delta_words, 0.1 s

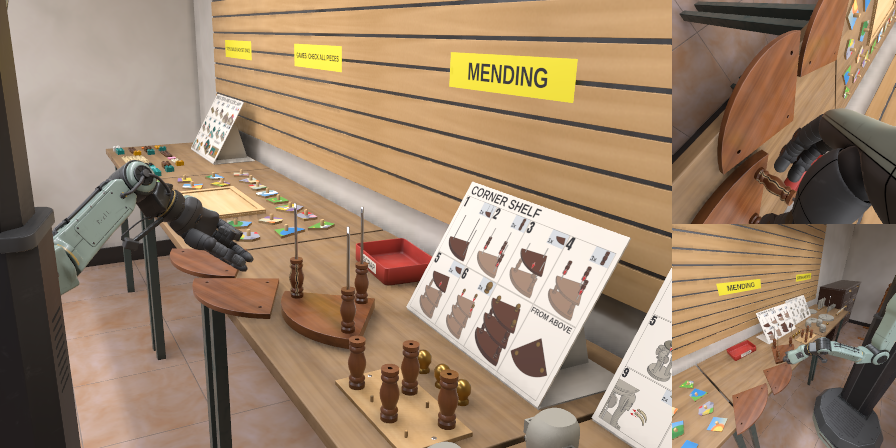R -195 450 1248, 84 50 -19, 0 36 93, 49, tips 19 22 148, 31 90 150, 8 90 150, -13 49 80. Base. Camera 576, 0 29 96, 100 0 0

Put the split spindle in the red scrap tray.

R right 5 up 1 near 2 tipaway 5 cw 6 tipleft 4 open 1t500500500i500500500m500500500r500500500 B500500500
